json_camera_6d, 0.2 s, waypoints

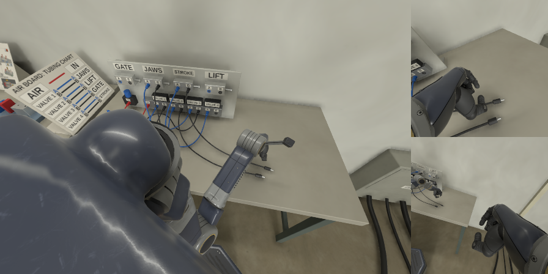R 571 321 48, -28 31 91, 30 -87 39, 10, tips 17 29 106, 18 64 108, 6 44 74, -10 40 66, -21 39 59. L 250 70 679, 35 67 66, -25 74 -62, 10, tips 18 -30 107, 18 -65 107, 7 -44 74, -10 -40 66, -21 -39 60. Base. Head 50 50. Camera 1516, 0 -64 -77
{"right": {"position": [0.571, 0.321, 0.048], "rotation": [-0.912, -0.382, -0.150, 0.300, -0.870, 0.391], "gripper": 0.010, "thumb": [0.017, 0.029, 0.106], "index": [0.018, 0.064, 0.108], "middle": [0.006, 0.044, 0.074], "ring": [-0.010, 0.040, 0.066], "little": [-0.021, 0.039, 0.059]}, "left": {"position": [0.250, 0.070, 0.679], "rotation": [0.903, -0.059, -0.426, -0.245, 0.742, -0.623], "gripper": 0.010, "thumb": [0.018, -0.030, 0.107], "index": [0.018, -0.065, 0.107], "middle": [0.007, -0.044, 0.074], "ring": [-0.010, -0.040, 0.066], "little": [-0.021, -0.039, 0.060]}, "base": [0.000, 0.000, 0.000], "head": [0.872, 0.872]}

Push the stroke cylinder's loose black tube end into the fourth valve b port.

{"right": {"position": [0.571, 0.321, 0.048], "rotation": [-0.912, -0.382, -0.150, 0.300, -0.870, 0.391], "gripper": 0.009, "thumb": [0.017, 0.030, 0.106], "index": [0.018, 0.064, 0.108], "middle": [0.006, 0.044, 0.074], "ring": [-0.010, 0.040, 0.066], "little": [-0.022, 0.040, 0.059]}, "left": {"position": [0.260, 0.102, 0.702], "rotation": [0.873, 0.015, -0.487, -0.349, 0.718, -0.603], "gripper": 0.009, "thumb": [0.018, -0.030, 0.106], "index": [0.018, -0.064, 0.108], "middle": [0.007, -0.044, 0.074], "ring": [-0.010, -0.040, 0.066], "little": [-0.021, -0.039, 0.059]}, "base": [0.000, 0.000, 0.000], "head": [0.870, 0.872]}
